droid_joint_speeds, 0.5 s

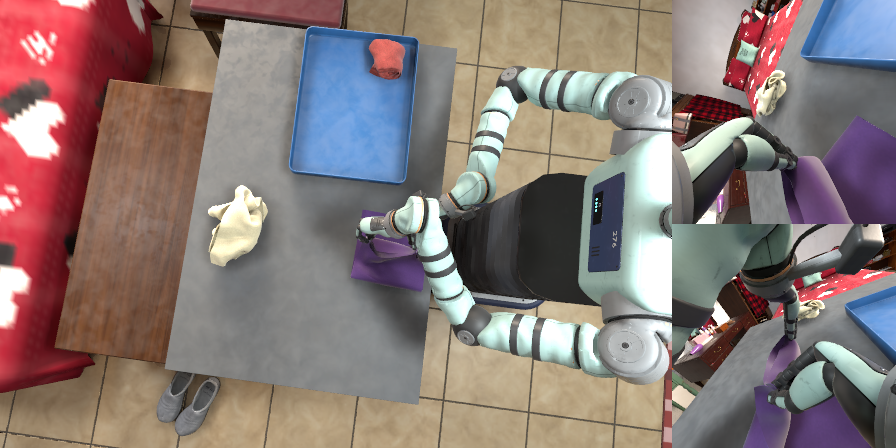R joints 40 32 -61 116 13 -55 149, 434 69 913, 11 92 -39, 97 -18 -16, 1, tips 12 26 105, 17 39 104, 3 40 105. L joints 54 12 -37 89 49 -129 84, 548 62 913, -3 32 -95, -100 2 3, 0, tips 13 -38 105, 18 -41 105, 3 -45 107. Torso joints 261. Base. Camera 616 173 2034, 2 -12 -99, -99 -13 0

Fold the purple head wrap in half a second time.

[-0.63, -0.21, 0.36, -0.15, -0.71, 0.69, -0.07, 1.00, 0.000, 0.000, 0.000, 0.000, 0.000, 0.000, 0.000, 0.000, 0.000, 0.14, -0.17, -0.31, -0.35, -0.21, -0.08, -0.03, 1.00, 0.000, 0.000, 0.000, 0.000, 0.000, 0.000, 0.000, 0.000, 0.000, -0.002, 0.000, 0.000, 0.000]
